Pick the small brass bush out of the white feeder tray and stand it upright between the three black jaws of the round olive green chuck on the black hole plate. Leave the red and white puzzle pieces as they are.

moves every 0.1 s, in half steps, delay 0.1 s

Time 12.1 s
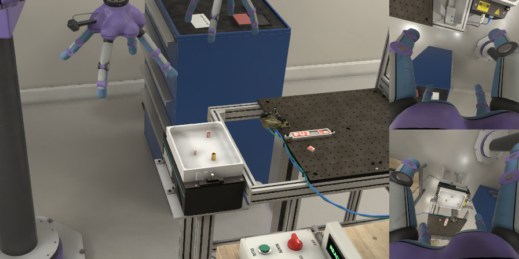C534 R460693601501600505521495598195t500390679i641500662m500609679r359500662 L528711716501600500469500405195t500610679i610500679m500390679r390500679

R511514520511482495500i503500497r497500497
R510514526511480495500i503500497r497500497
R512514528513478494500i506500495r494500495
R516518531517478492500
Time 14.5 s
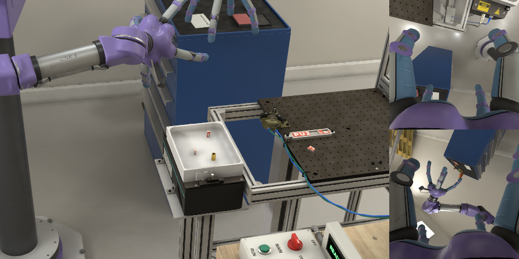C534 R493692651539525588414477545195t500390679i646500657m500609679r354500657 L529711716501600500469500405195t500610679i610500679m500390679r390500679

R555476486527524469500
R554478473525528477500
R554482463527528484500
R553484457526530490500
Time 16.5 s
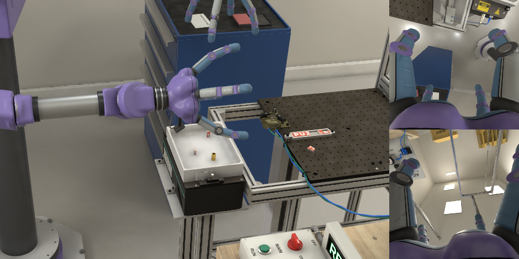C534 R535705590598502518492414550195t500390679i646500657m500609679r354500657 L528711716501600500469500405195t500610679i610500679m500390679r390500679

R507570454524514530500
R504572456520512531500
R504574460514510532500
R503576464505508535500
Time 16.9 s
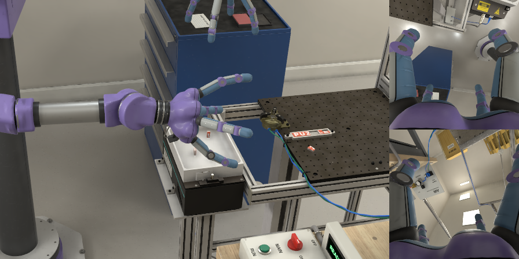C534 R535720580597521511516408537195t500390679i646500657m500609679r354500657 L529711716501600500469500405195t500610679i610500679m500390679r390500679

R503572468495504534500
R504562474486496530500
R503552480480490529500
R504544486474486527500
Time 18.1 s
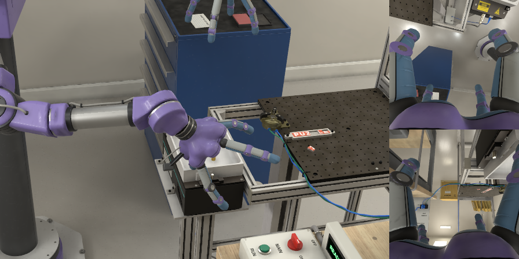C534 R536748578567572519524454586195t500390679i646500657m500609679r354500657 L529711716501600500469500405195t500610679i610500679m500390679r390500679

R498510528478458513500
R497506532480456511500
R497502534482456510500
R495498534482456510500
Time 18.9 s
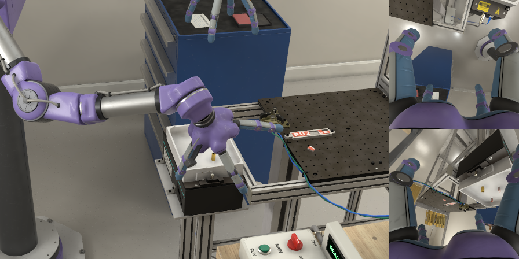C534 R533748592539585534466479592195t500390679i646500657m500609679r354500657 L528711716501600500469500405195t500610679i610500679m500390679r390500679

R493488533488454502500
R493486533490454501500
R493484531492454501500
R494486529492454501500
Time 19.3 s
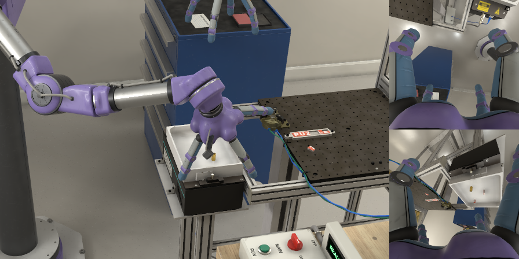C534 R531746599527588539437486576195t500390679i646500657m500609679r354500657 L529711716501600500469500405195t500610679i610500679m500390679r390500679

R492488529492456499500
R492488529494456499500
R492488527494458499500
R494488525496460497500
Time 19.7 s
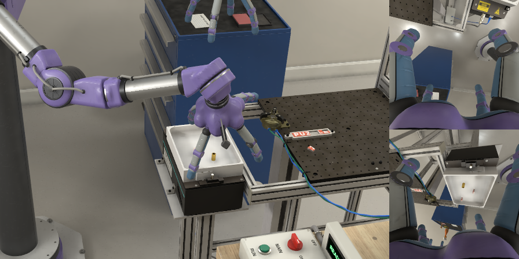C534 R529743606515590541415490553195t500390679i646500657m500609679r354500657 L529711716501600500469500405195t500610679i610500679m500390679r390500679

R492490525496462497500
R493490523498462498500
R493492523498464498500
R493492519498466498500
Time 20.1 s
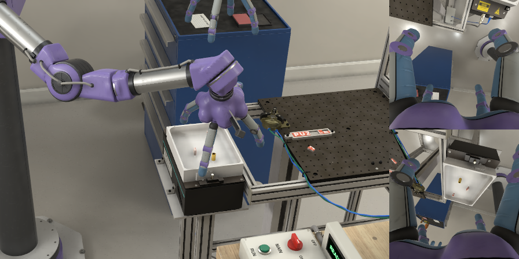C534 R527741611506591542404493527195t500390679i646500657m500609679r354500657 L529711716501600500469500405195t500610679i610500679m500390679r390500679

R493492519500468498500
R493494519500470498500
R495494518501472496500
R496496514501474496500
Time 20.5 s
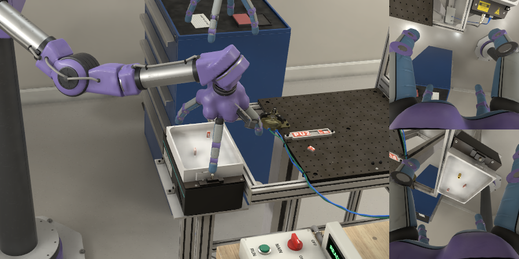C534 R525739615498591542400496502195t500390679i646500657m500609679r354500657 L528711716501600500469500405195t500610679i610500679m500390679r390500679

R496498514500478498500
R496498512500480498500
R497496510500482498500
R499496508500484498500
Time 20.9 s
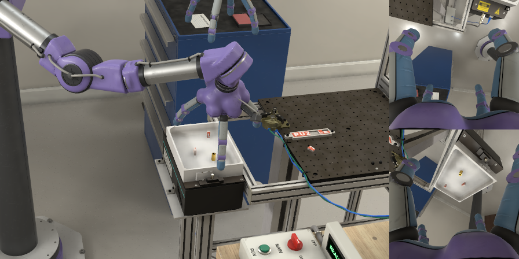C534 R524739617494591542401498489195t500390679i646500657m500609679r354500657 L529711716501600500469500405195t500610679i610500679m500390679r390500679

R499498508500486498500
R499498508500488498500
R499498506500492498500
R499500504500494498500
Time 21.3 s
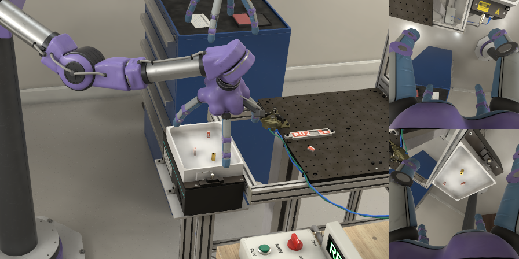C534 R524738619491591542402500480195t500390679i646500657m500609679r354500657 L529711716501600500469500405195t500610679i610500679m500390679r390500679

hold
R500500500
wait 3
Rt500509500m500492500
Rt500512500m500488500
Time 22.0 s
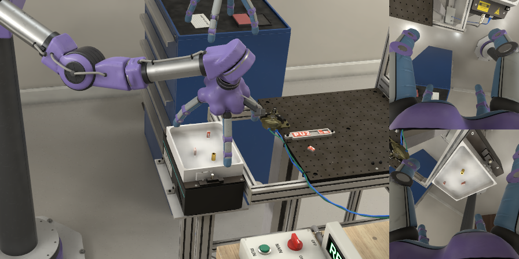C534 R524739619491591542402500479195t500391679i646500657m500609679r354500657 L529711716501600500469500405195t500610679i610500679m500390679r390500679

Rt500511500m500489500
Rt500508500m500489500
Rt500505500m500489500
Rt500505500m500489500
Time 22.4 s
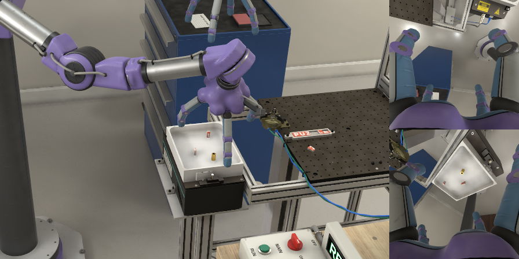C534 R524739619491591542402500479168t500406679i646500657m500593679r354500657 L529711716501600500469500405195t500610679i610500679m500390679r390500679

Rt500506500m500489500
Rt500507500m500489500
Rt500508500m500489500
Rt500508500m500489500
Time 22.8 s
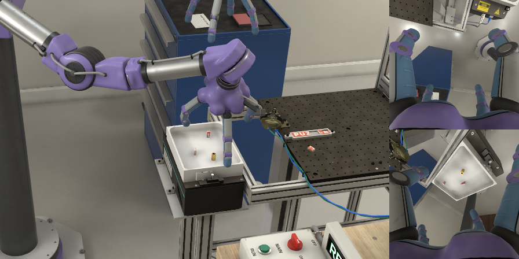C534 R524739619491591542402500479146t500413679i646500657m500579679r354500657 L529711716501600500469500405195t500610679i610500679m500390679r390500679

Rt500508500m500489500
Rt500508500m500488500
Rt500508500m500488500
Rt500508500m500488500
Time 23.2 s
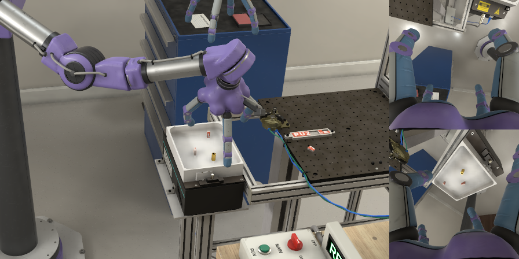C534 R524739619491591542402500479122t500424679i646500657m500565679r354500657 L529711716501600500469500405195t500610679i610500679m500390679r390500679

Rt500511500m500487500
Rt500511500m500487500
Rt500512500m500494500
Rt500512500m500494500
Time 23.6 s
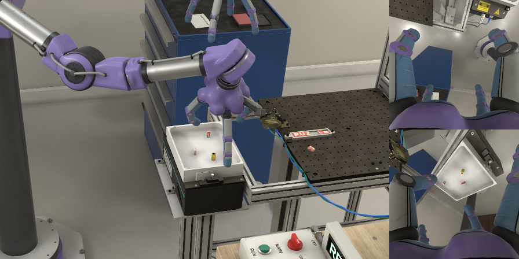C534 R524739619491591542402500479091t500439679i646500657m500550679r354500657 L529711716501600500469500405195t500610679i610500679m500390679r390500679

Rt500513500
Rt500502499m500497499
Rt500508498i496500503m500486496r504500503
Rt500503500i500500501m500499500r500500501
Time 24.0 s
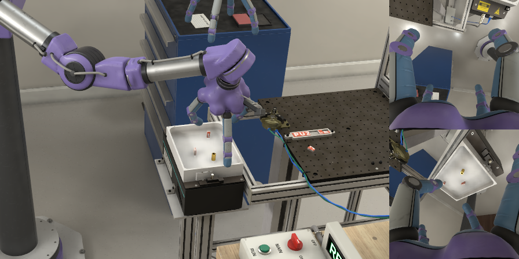C534 R524739619491591542402500479078t500448679i646500657m500546679r354500658 L529711716501600500469500405195t500610679i610500679m500390679r390500679

Rt500509498i498500502m500492497r502500502
Rt500502501i502500498m500506502r498500498
hold
R500502500m500506502
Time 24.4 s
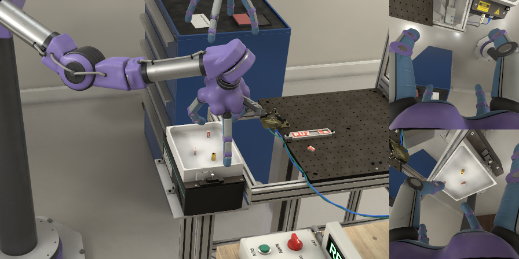C534 R524739619491591542402500479067t500455678i644500659m500542678r356500659 L529711716501600500469500405195t500610679i610500679m500390679r390500679

hold
R498504500
R500506502
R500506502
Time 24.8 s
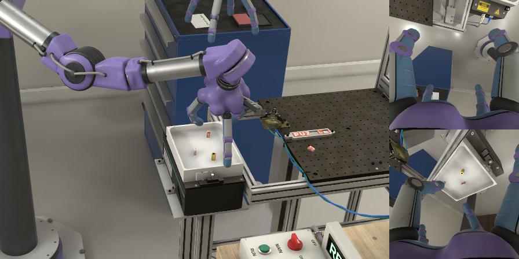C534 R524739619491591541402500479072t500454679i646500657m500545679r354500657 L528711716501600500469500405195t500610679i610500679m500390679r390500679

R502506502
R502508500
R502510500
R500510500
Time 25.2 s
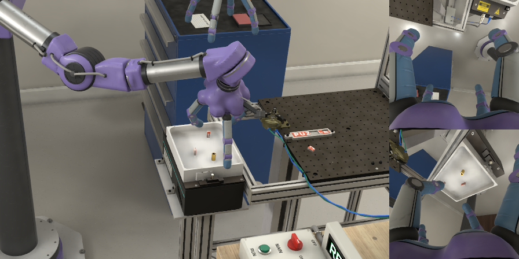C534 R524741619491591542402500479072t500454679i646500657m500546679r354500657 L529711716501600500469500405195t500610679i610500679m500390679r390500679

R500510500
R500510500
R498510502
R498510502
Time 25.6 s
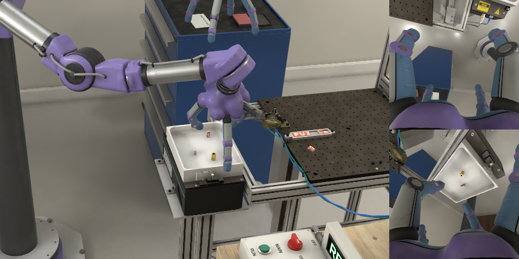C534 R524743619491591542402500479072t500454679i646500657m500546679r354500657 L529711716501600500469500405195t500610679i610500679m500390679r390500679

R500512502
R500514502
R500514502
R500512500
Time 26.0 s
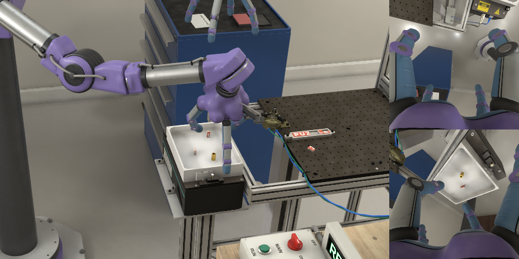C534 R524745620491591542402500479072t500454679i646500657m500546679r354500657 L529711716501600500469500405195t500610679i610500679m500390679r390500679

R502512500
R500512500
R500512502
R500512502
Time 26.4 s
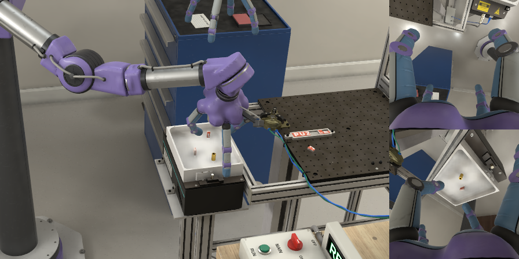C534 R524748620491591542402500479072t500454679i646500657m500546679r354500657 L529711716501600500469500405195t500610679i610500679m500390679r390500679

R500512500
R500514500
R500514502
R500514502
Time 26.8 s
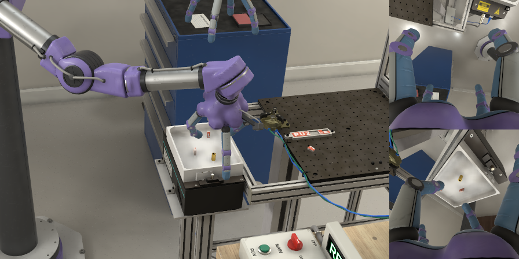C534 R524751620491591542402500479072t500454679i646500657m500546679r354500657 L528711716501600500469500405195t500610679i610500679m500390679r390500679

R500512502
R500512502
R500512502
R502510502
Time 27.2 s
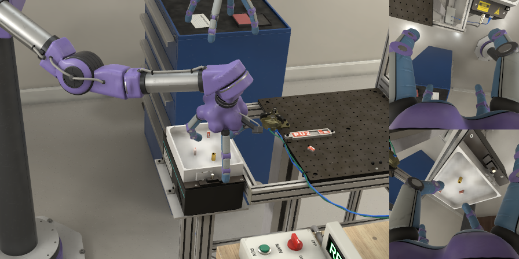C534 R524753620491591542402500479072t500454679i646500657m500546679r354500657 L529711716501600500469500405195t500610679i610500679m500390679r390500679

R502510502
R502510502
R500510500
R500508500
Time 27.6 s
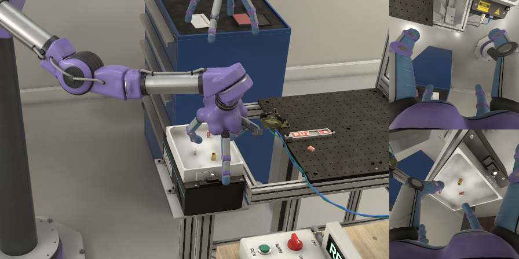C534 R524756621491591542402500479072t500454679i646500657m500546679r354500657 L529711716501600500469500405195t500610679i610500679m500390679r390500679

R502508500
R502506500
R500504500
R498506500
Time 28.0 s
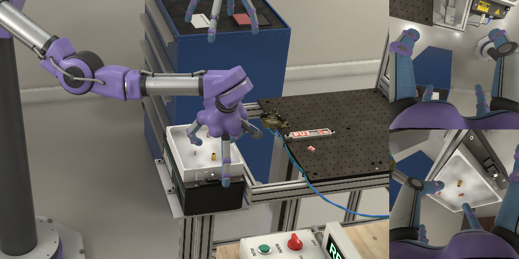C534 R524757621491591542402500479072t500454679i646500657m500546679r354500657 L529711716501600500469500405195t500610679i610500679m500390679r390500679

R500506500
R502504500
R502502500
R500504500
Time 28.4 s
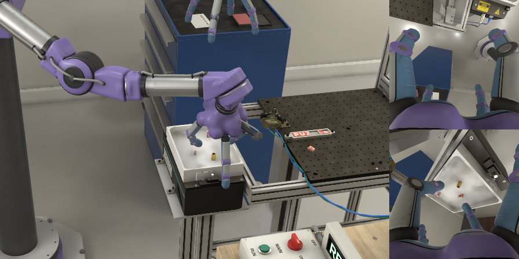C534 R524758621491591542402500479072t500454679i646500657m500546679r354500657 L529711716501600500469500405195t500610679i610500679m500390679r390500679

hold
hold
hold
R498500500t500509500m500491500
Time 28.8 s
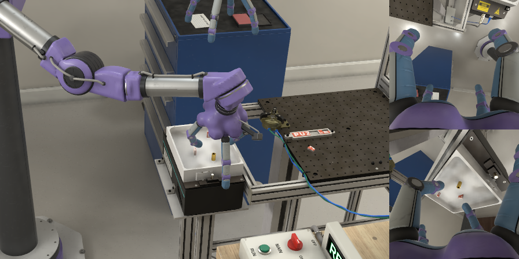C534 R524759621491591542402500479072t500454679i646500657m500546679r354500657 L529711716501600500469500405195t500610679i610500679m500390679r390500679

R498502500t500513500m500488500
R500506500t500513500m500487500
R500508500t500513500m500487500
R500508500
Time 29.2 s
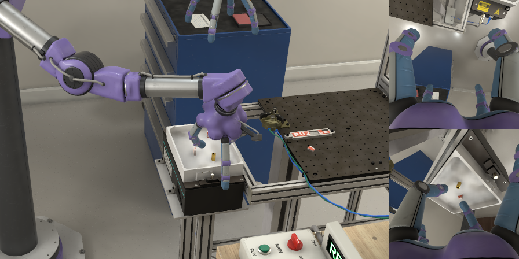C534 R524760621491591541402500479042t500470679i646500657m500532679r354500657 L529711716501600500469500405195t500610679i610500679m500390679r390500679

R500510500t500508496i499500502m500489495r501500502
R500512500t500504499i501500500m500494499r499500500
R500514500t500507497i498500502m500490495r502500502
R500514500t500513494i494500505m500481490r506500505
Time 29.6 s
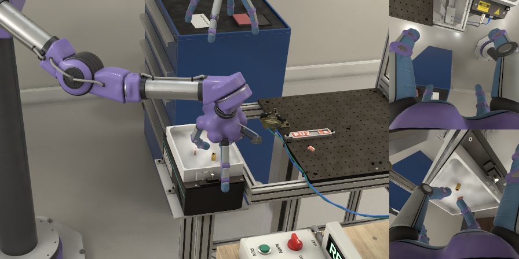C534 R524762621491591542402500479023t500479677i646500658m500521677r354500658 L529711716501600500469500405195t500610679i610500679m500390679r390500679

R502514502t500498502i500500499m500502502r500500499
R502514502t500499501i503500498m500500501r497500498
R500516500t500492504i507500494m500511506r493500494
R500514498t500496502i505500496m500506503r495500496
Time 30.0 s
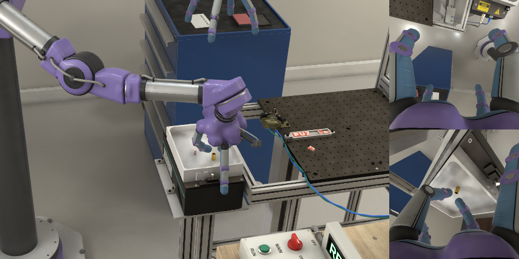C534 R524766621491590542402500479020t500479678i644500659m500519677r356500659 L529711716501600500469500405195t500610679i610500679m500390679r390500679

R498512498i503500497r497500497
R500508500
R500508500i502500498m500501501r498500498
R500506500
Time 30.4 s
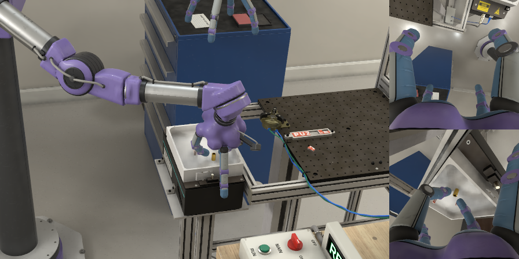C534 R524767621491591542402500479026t500477679i643500660m500523679r357500660 L529711716501600500469500405195t500610679i610500679m500390679r390500679

R500504500
R500502500
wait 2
R500502500
R500504498
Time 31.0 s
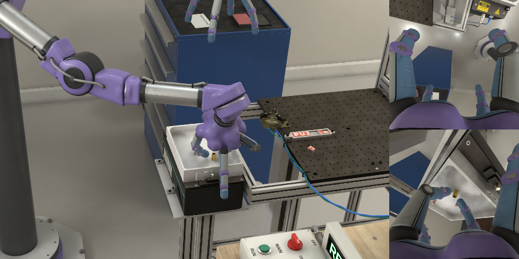C534 R524768621491591542402500479027t500477679i644500660m500523679r356500660 L529711716501600500469500405195t500610679i610500679m500390679r390500679

R500504498
R500504498
R500504498
R502504498
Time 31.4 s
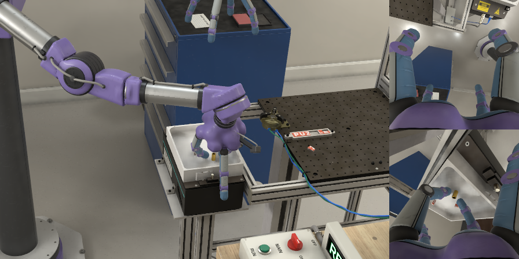C534 R524769621491591542402500479027t500477679i644500660m500523679r356500660 L529711716501600500469500405195t500610679i610500679m500390679r390500679

hold
hold
hold
Rt500505500i502500498m500495500r498500498
hold
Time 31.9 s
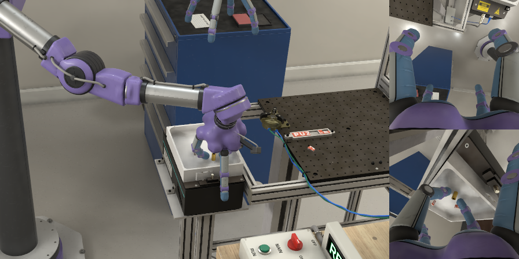C534 R525769620491591542402500479026t500477679i644500660m500523679r356500660 L529711716501600500469500405195t500610679i610500679m500390679r390500679

Rt500505500m500494500
Rt500505500m500494500
Rt500505500m500494500
Rt500505500m500494500
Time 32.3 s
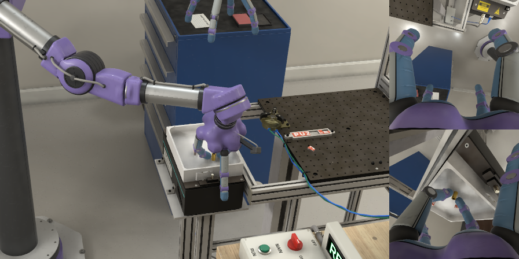C534 R525769620491591542402500479012t500484679i643500661m500516680r357500660 L529711716501600500469500405195t500610679i610500679m500390679r390500679

Rm500496499
Rt500503498i502500498m500494496r498500498
Rt500506495i499500501m500489493r501500501
Ri494500505r506500505
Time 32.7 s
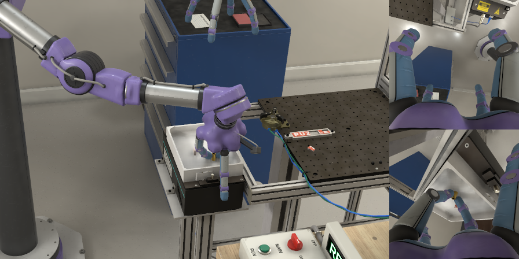C534 R525769620491591542402500479008t500486680i642500661m500514679r358500661 L529711716501600500469500405195t500610679i610500679m500390679r390500679

Rt500507496i492500506r508500506
Ri491500506r509500506
Ri493500505r507500505
Ri492500505r508500505
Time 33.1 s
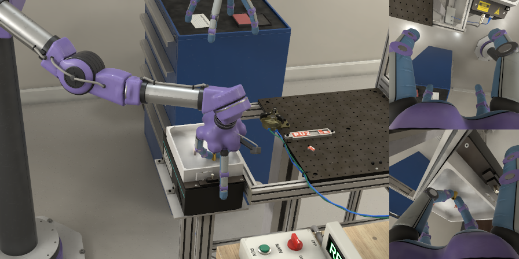C534 R524769620491591542402500479007t500486679i632500669m500513679r368500669 L529711716501600500469500405195t500610679i610500679m500390679r390500679

Ri492500505r508500505
hold
Ri495500503m499491496r505500503
R500498500
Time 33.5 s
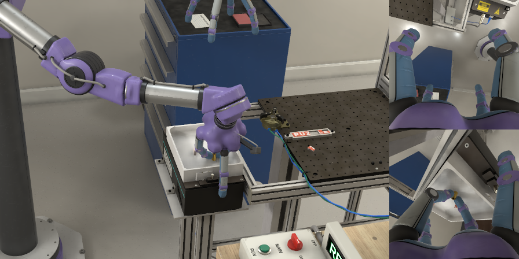C534 R524769620491591542402500479007t500486679i625500673m500513679r375500673 L529711716501600500469500405195t500610679i610500679m500390679r390500679

R498494500
R498490500
R500486498
R501478496
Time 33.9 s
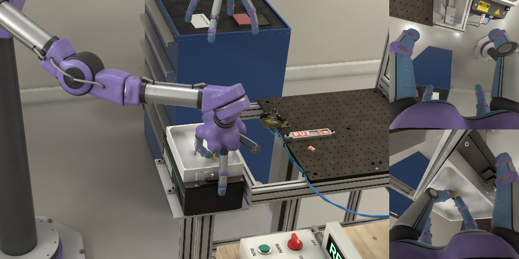C534 R524768620491591541402500479007t500486679i622500675m500513679r378500675 L528711716501600500469500405195t500610679i610500679m500390679r390500679

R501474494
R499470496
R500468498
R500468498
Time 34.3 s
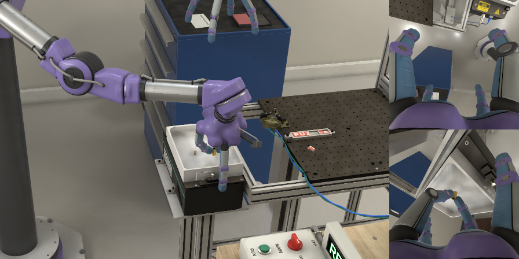C534 R524761619491591541402500479007t500486679i622500675m500513679r378500675 L528711716501600500469500405195t500610679i610500679m500390679r390500679

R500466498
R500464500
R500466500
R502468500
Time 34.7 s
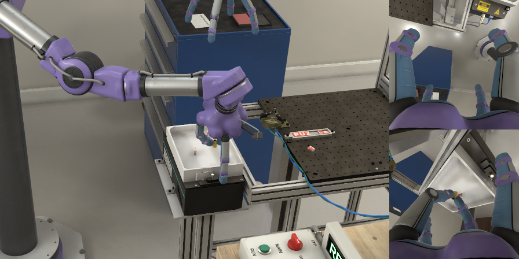C534 R524755619492591541402500479007t500486679i622500675m500513679r378500675 L528711716501600500469500405195t500610679i610500679m500390679r390500679

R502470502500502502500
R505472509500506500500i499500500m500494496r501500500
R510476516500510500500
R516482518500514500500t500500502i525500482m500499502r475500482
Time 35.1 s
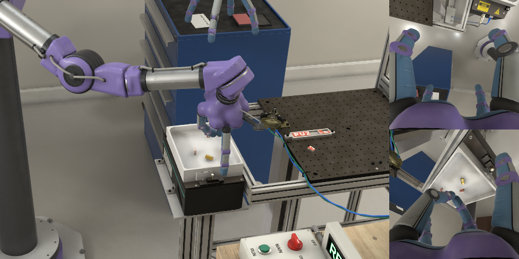C534 R525748621493591541401500484000t500491676i621500675m500507676r379500675 L528711716501600500469500405195t500610679i610500679m500390679r390500679

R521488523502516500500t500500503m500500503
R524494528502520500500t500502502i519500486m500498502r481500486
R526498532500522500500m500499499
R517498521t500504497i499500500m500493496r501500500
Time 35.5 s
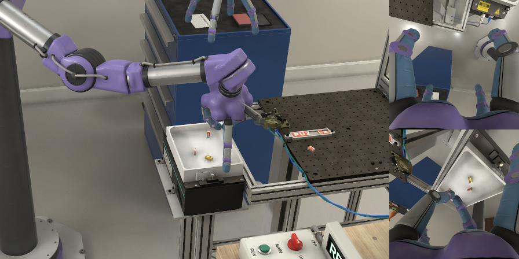C534 R530746625498590543400500495000t500491680i645500658m500508680r355500658 L529711716501600500469500405195t500610679i610500679m500390679r390500679

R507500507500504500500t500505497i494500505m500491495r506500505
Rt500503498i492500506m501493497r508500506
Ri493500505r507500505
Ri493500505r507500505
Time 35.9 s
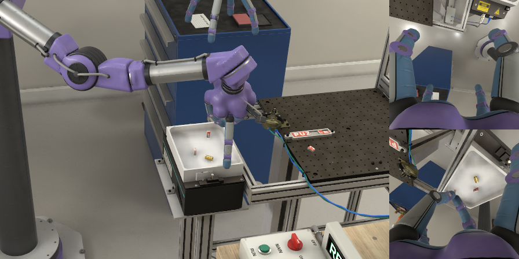C534 R532746627499590543400500499000t500491679i639500663m500507679r361500663 L529711716501600500469500405195t500610679i610500679m500390679r390500679

R500500500500502500500t500500499i498500502m500498498r502500502
Rt500492500i505500497m500508500r495500497
R498500500500504502500t500485502i510500492m500516500r490500493
R498500500497508504500t500487500i509500493m500516500r491500493
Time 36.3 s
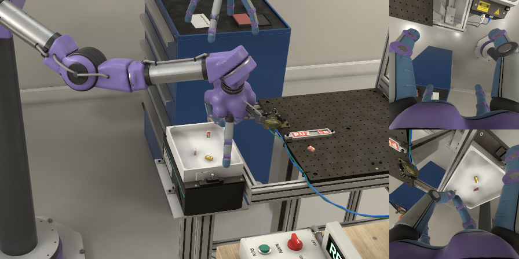C534 R532746627500591542400499501010t500483679i641500662m500513678r359500662 L529711716501600500469500405195t500610679i610500679m500390679r390500679

R498502500497510504500
R498500500497512504500
R496500497497514504500
R496500497495518505500
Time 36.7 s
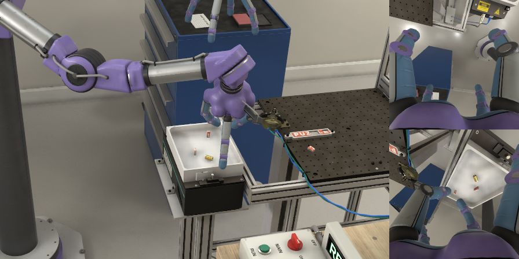C534 R531746627501591541400497509028t500476679i646500657m500523678r354500658 L529711716501600500469500405195t500610679i610500679m500390679r390500679

R496504497495520507500
R496504497495520507500
R496504497495522507500
R494502497495524507500
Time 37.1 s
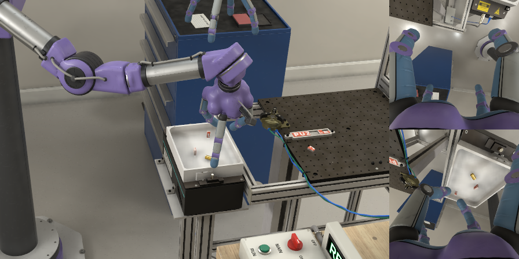C534 R530747626502593537404492525028t500476679i646500657m500524678r354500658 L529711716501600500469500405195t500610679i610500679m500390679r390500679

R494504499495526507500
R494506497495528509500
R496508497495530509500
R496508499493530509500
